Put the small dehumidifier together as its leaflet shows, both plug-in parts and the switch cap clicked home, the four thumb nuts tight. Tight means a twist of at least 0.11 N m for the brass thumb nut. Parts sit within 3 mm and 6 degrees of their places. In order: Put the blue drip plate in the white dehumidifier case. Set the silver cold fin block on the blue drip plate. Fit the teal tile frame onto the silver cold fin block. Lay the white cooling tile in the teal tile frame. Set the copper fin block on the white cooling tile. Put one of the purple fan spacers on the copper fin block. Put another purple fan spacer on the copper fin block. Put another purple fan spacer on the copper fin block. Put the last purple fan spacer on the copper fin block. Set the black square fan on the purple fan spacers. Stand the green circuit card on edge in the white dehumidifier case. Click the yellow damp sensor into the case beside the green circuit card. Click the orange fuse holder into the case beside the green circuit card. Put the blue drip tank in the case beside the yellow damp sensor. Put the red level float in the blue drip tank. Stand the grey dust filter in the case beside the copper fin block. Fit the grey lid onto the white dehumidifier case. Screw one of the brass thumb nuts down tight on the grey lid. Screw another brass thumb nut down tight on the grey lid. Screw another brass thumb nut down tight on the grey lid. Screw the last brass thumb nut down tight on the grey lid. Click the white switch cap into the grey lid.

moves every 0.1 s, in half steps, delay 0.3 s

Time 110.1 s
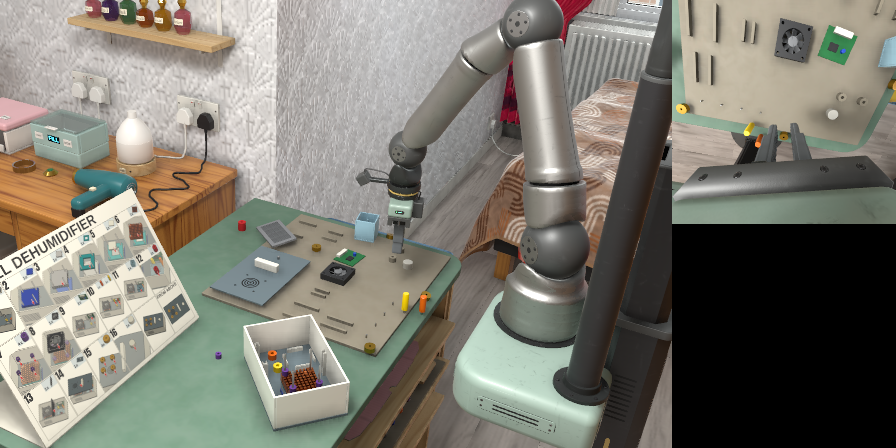C528 R539702597500600501517499599018e583572565

R469474477500500500510
R445480459
R423492446500502500500
R414504439
R413510436
R414512439
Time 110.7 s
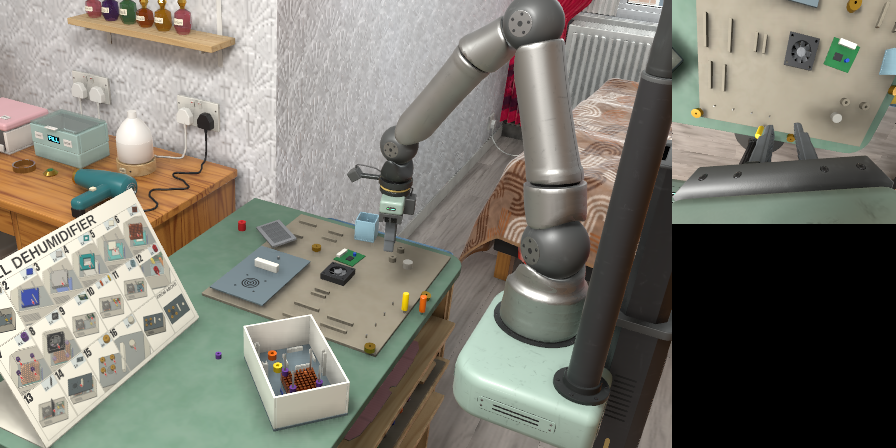C528 R532698592500600502517498599028e582571562

R416512439
R418514439
R416514439500502500500
R414514440
R416514441
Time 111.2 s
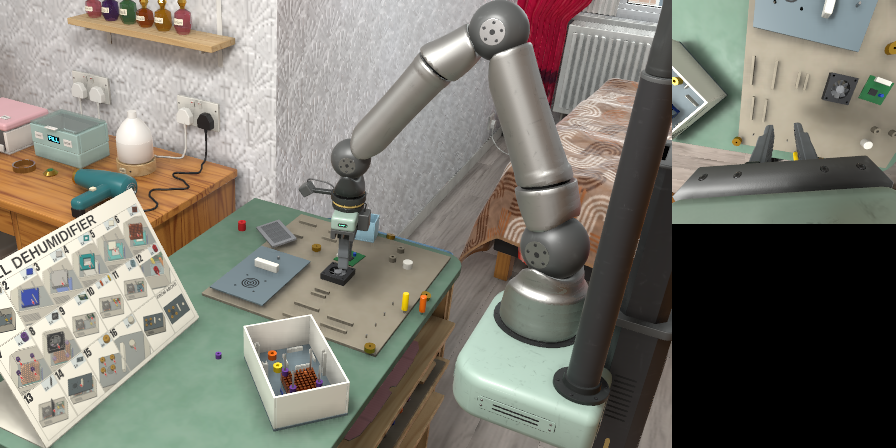C528 R508701576500600502518498598028e567575562

R418514441
R420512441500502502500
R420512439
R418514437e442542485
R418518437e440548483
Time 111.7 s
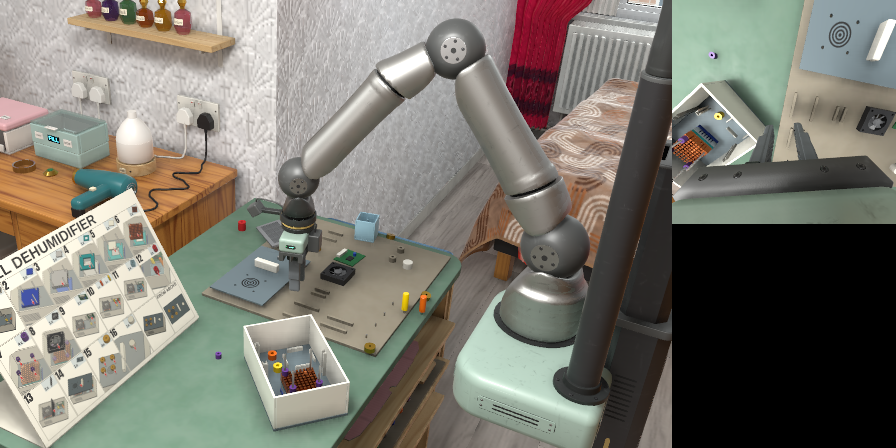C528 R484705559501600502519498598028e550584559

R420522441
R425530444500502500500
R434538452
R456538469
R476532484
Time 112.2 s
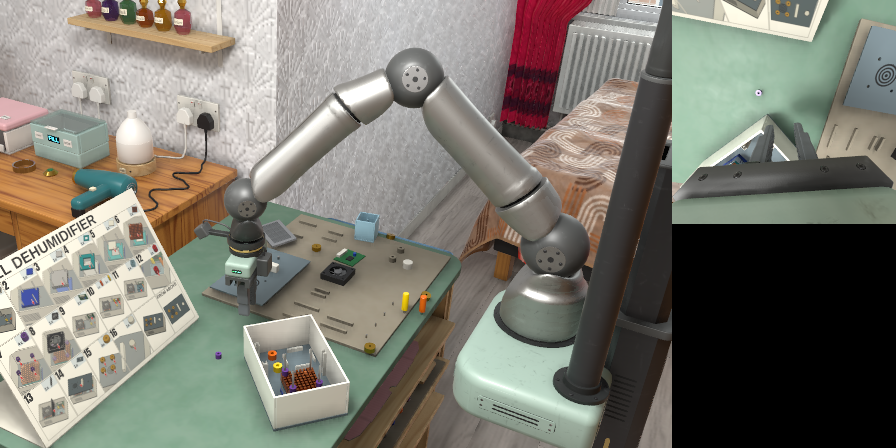C528 R462709543500600502520498598028e533596553

R491522495
R498514498
R500506500
R500502500
hold
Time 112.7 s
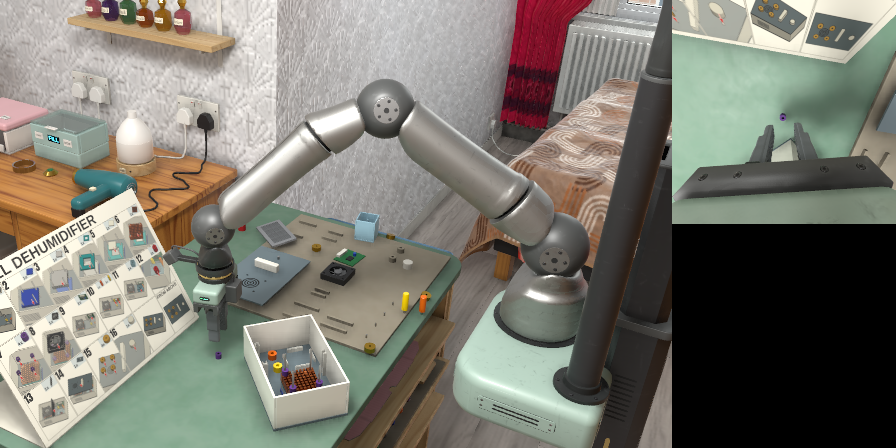C528 R451718535501600502521498598028e523607549

hold
hold
R500518498
R500536498
R500542498498500502500
R500538498
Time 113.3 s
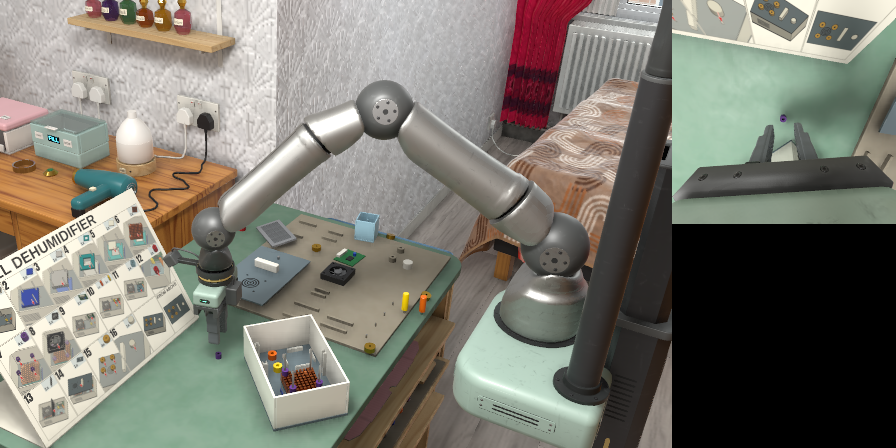C528 R451719535501600502521498598028e523607549

R500530500500500500500
R500520500
R500512500
R500508500
hold
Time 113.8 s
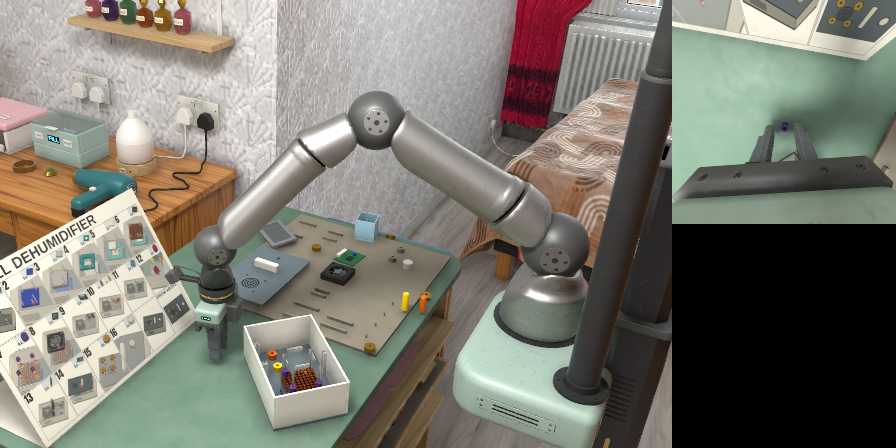C528 R451729534500600501521499598028e520613549

hold
R500500500500500500472
hold
hold
hold
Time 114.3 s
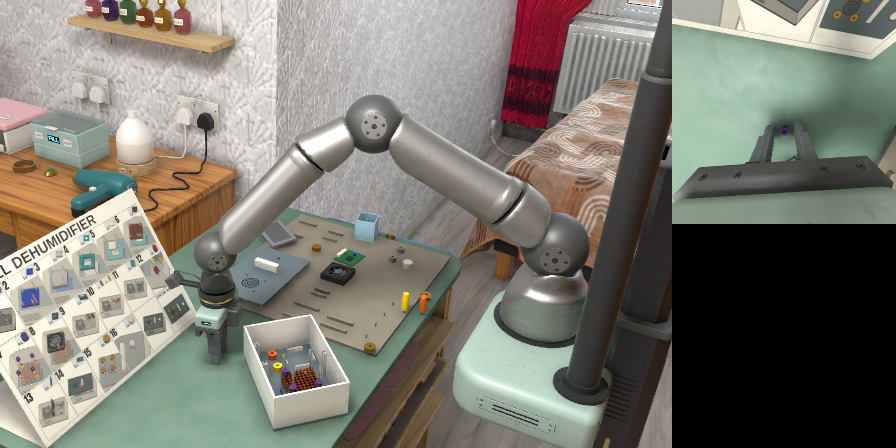C528 R451731534500600501521499598028e519614548

hold
hold
R500478500
R500456500
R502436498
R504430499
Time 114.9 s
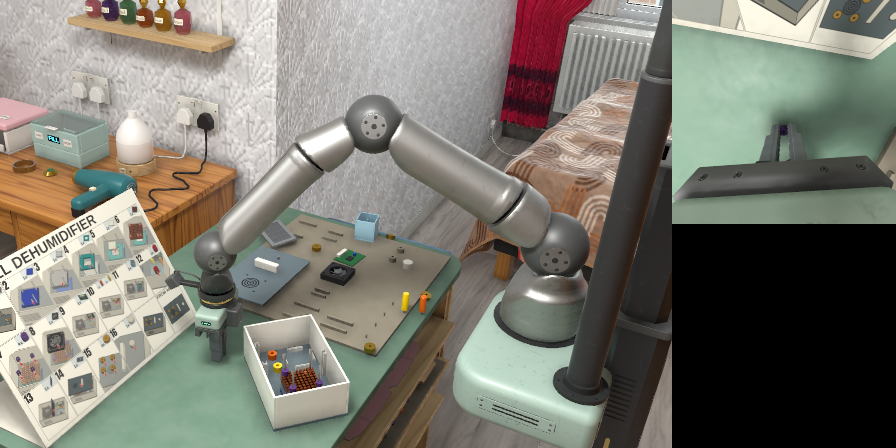C528 R451730534500600501521499598011e519614548

R509442497
R511464496
R507484495
hold
hold
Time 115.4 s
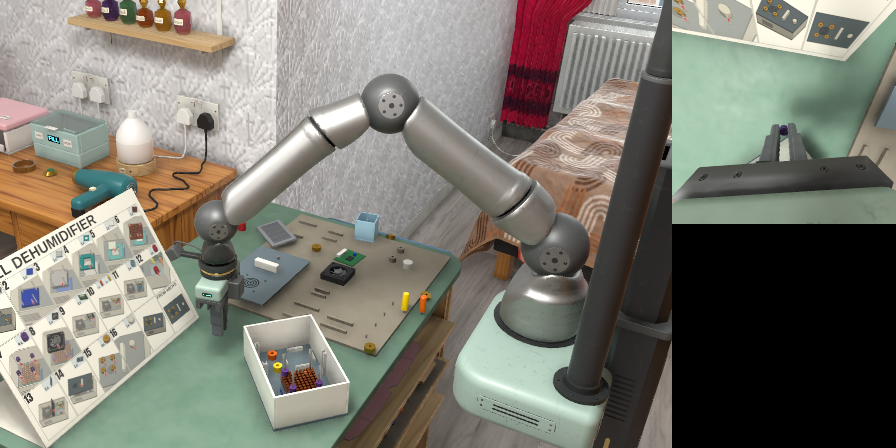C528 R452714534500600501521499598011e525604548

hold
R515488494
R534476487500498500500
R558468476
R574470469500498500500
R583476462
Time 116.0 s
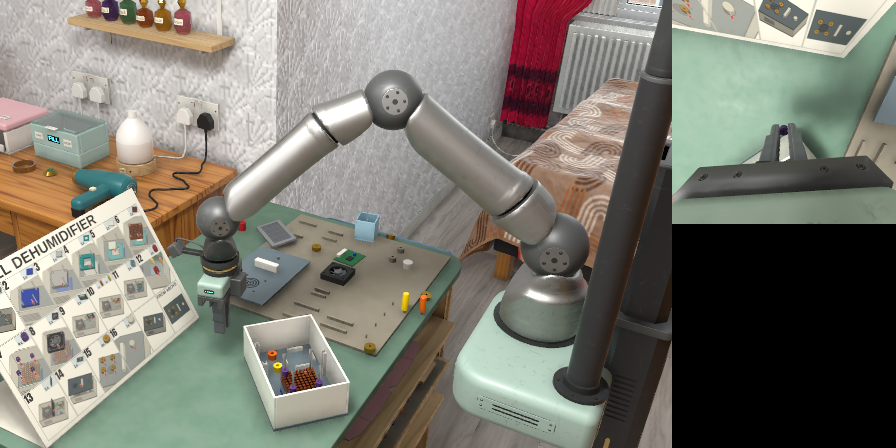C528 R454712533500600501521499598011e527601548

R587484461500498498500e550452487
R589488463500498498500
R588488465
R580492464500498500500
R568496466
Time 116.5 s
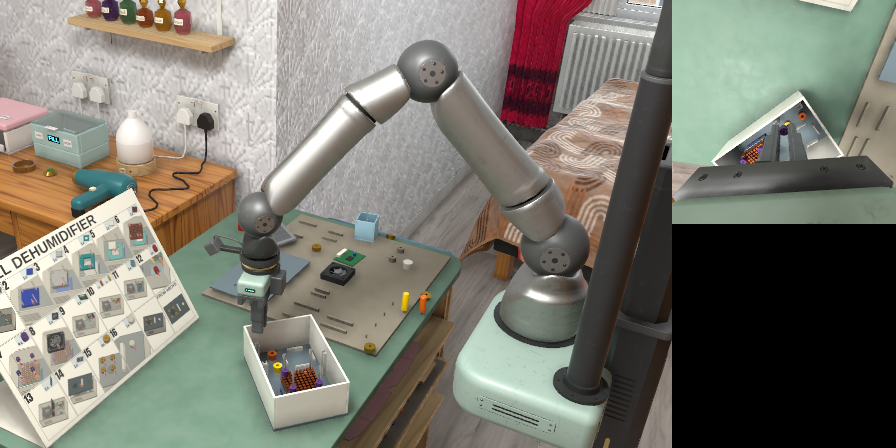C528 R474705524500600501519499598011e540587544

R549502473498498498500
R531506484
R515508492
R509506495
R502504498
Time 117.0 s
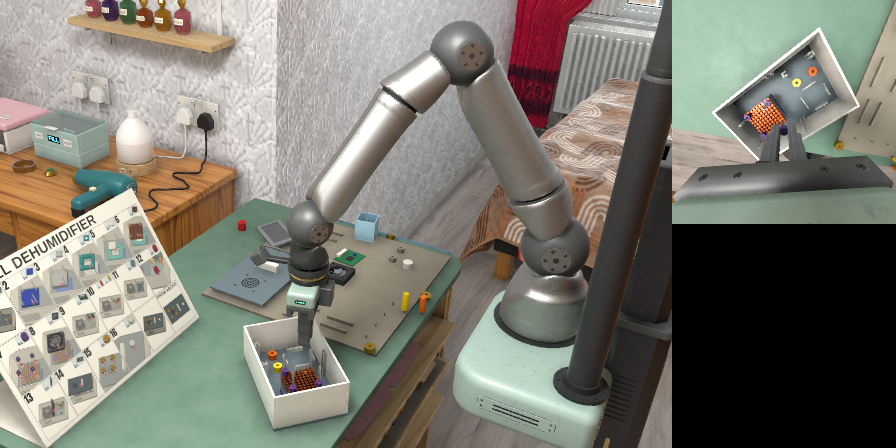C528 R494704514500600501517499599011e551579538

hold
hold
hold
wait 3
R500506502
R499510504
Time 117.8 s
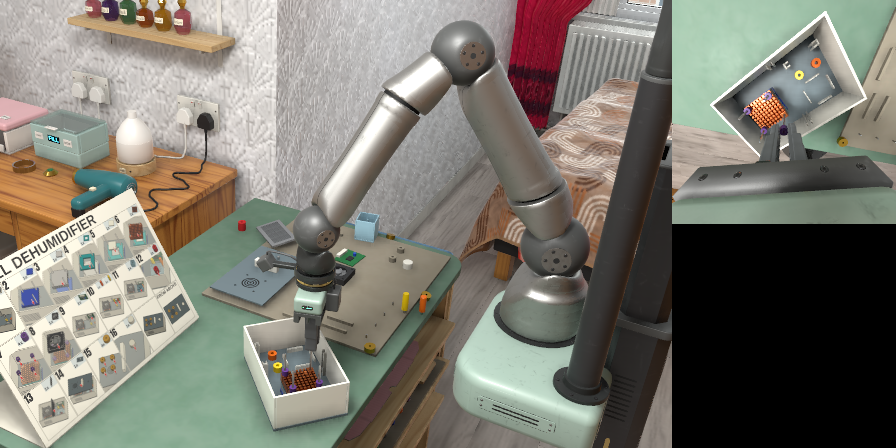C528 R496705513500600501517499599011e551579538

R500514502
R500516500
R500528500502500500500
R498538500
R498538500
R500532500
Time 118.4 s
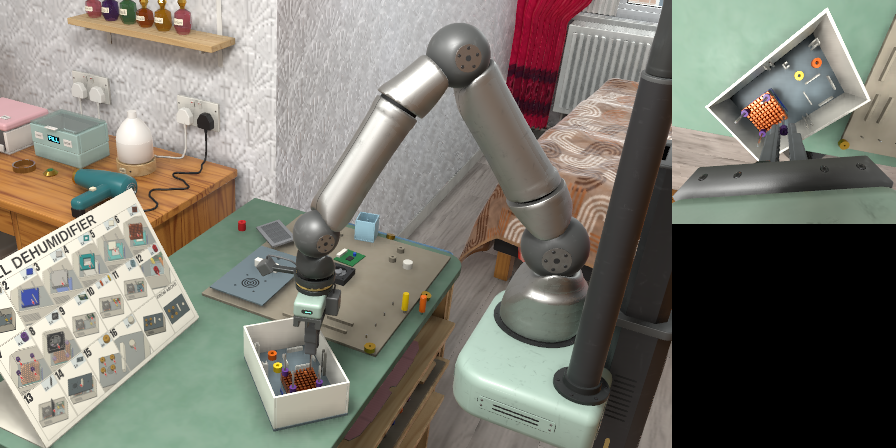C528 R496708513500600501517499599011e549580538

R500522500
R500514500
hold
hold
hold
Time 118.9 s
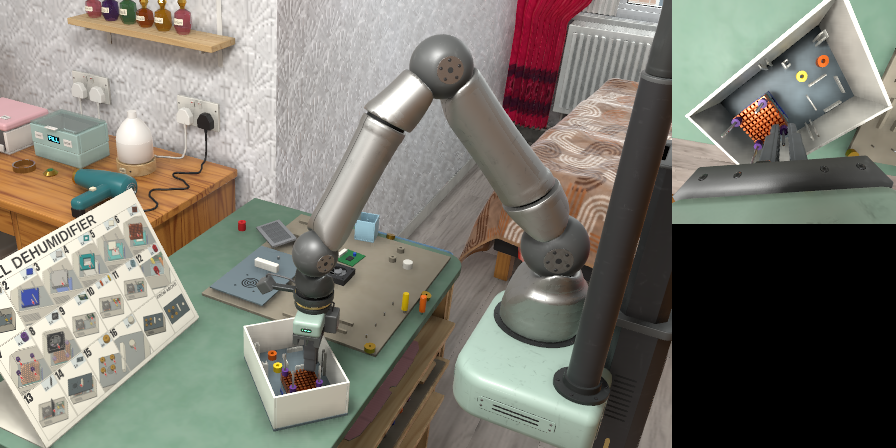C528 R496717513500600501517498599011e543584536

hold
hold
R500500500500500500515
R500500500500500500507
hold
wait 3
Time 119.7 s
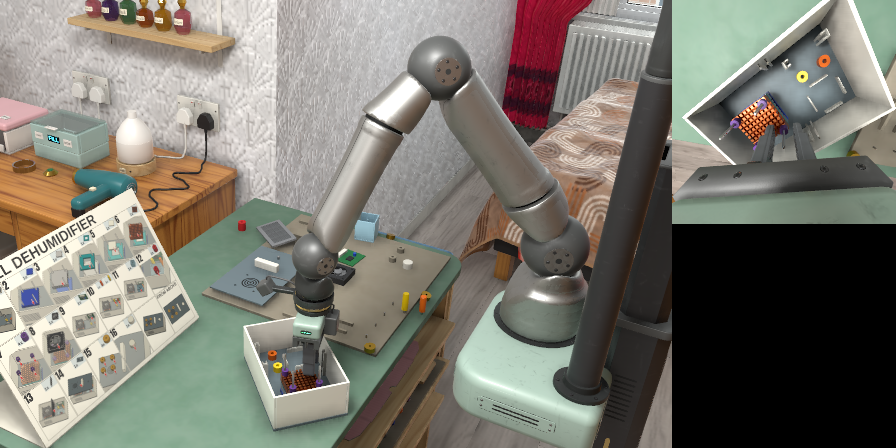C528 R496717513500600501517499599020e542585536

R500480500
R502456502
R502432510
R505424523500504500540
R508442554500508500540
R511470585500508500540
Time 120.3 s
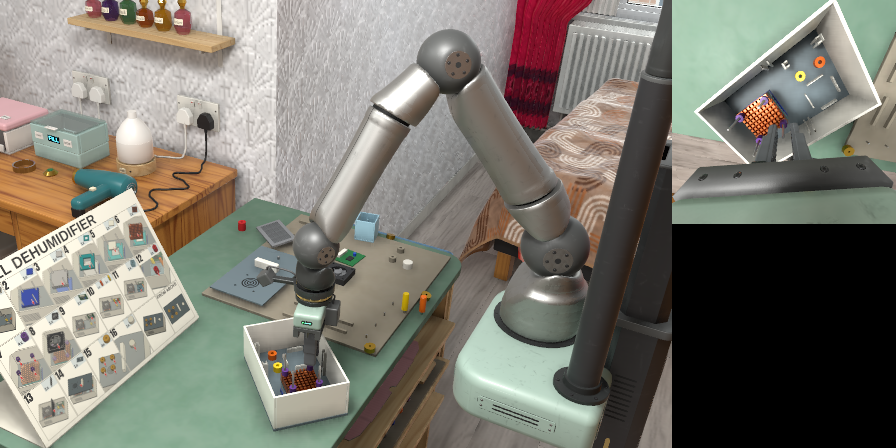C528 R496711514500600502517499599018e546582537

R511494601500508498518
R509504602500508500500
R509510604500508500500
R510514607500510500500e507506548
R510516605500510500500
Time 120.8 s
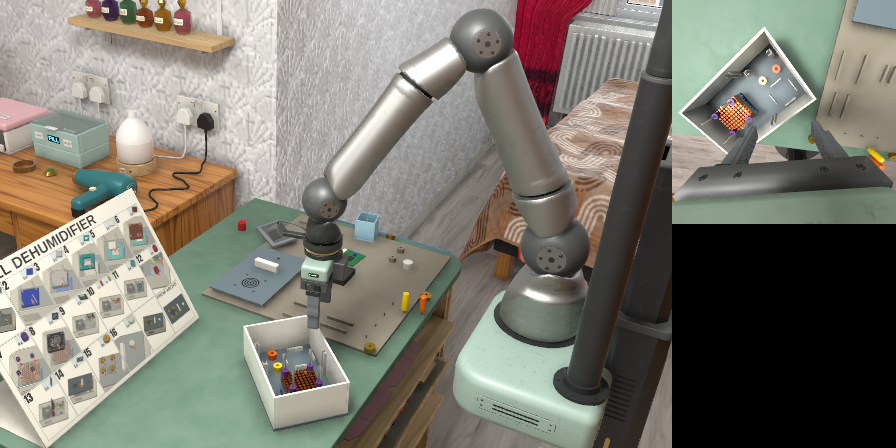C528 R499700534500600501524499597076e559575544

R510514605500508500500
R509512604500508500500
R508512606500510500500
R510514607502510500500
R512516605502508500500
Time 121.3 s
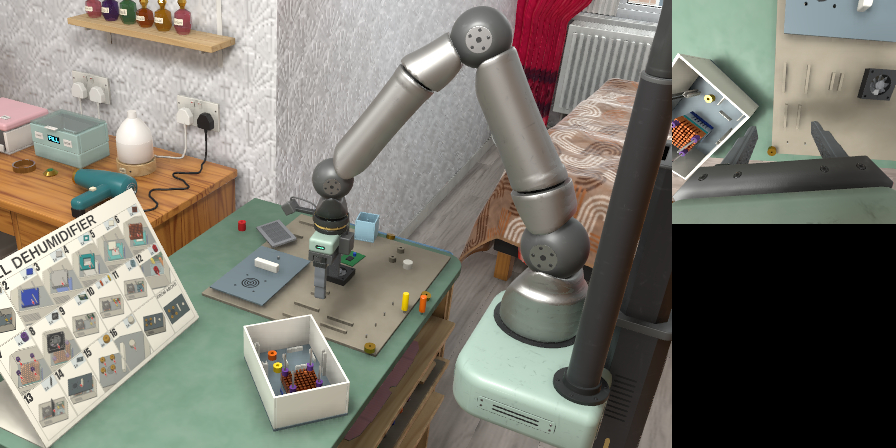C528 R502704563500600501532499595076e561577556

R512518605500508500500
R513518603500510500500
R510520595502508500500
R510522582502508500500
R507526560
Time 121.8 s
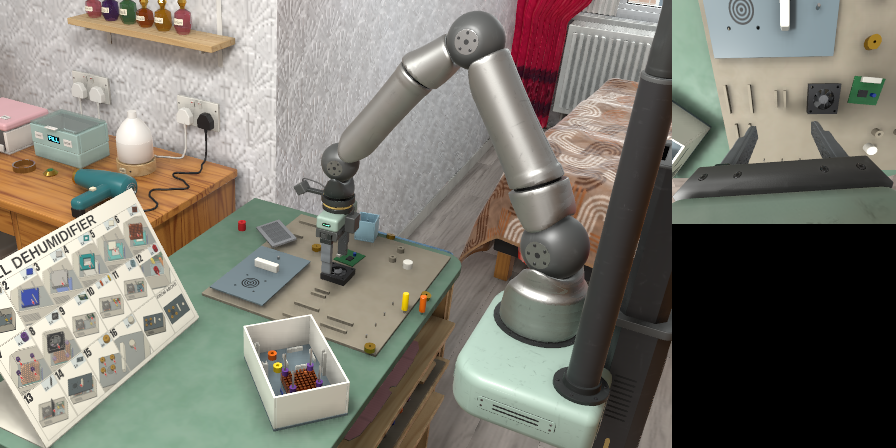C528 R506708593500600500540499592076e561581569

R505526535500504500500
R502520516
R499512506
R500506502
hold
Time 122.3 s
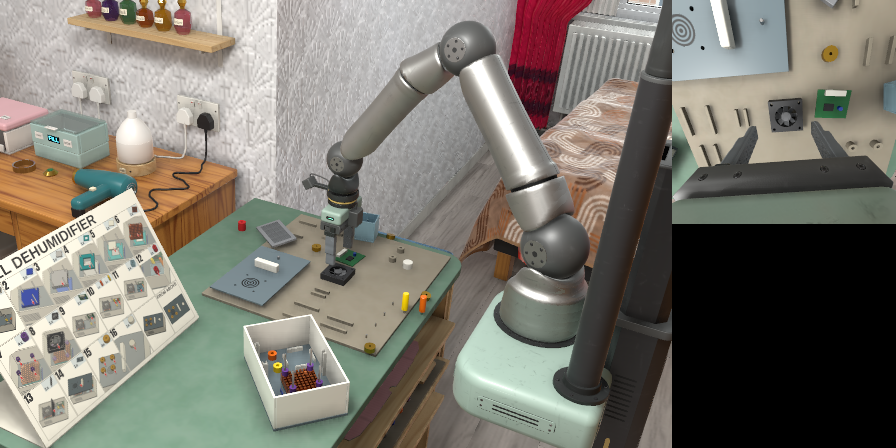C528 R508715609500600501545499589076e560588580

hold
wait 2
R500518500
R500534500
R500540500500502500500
R500536500
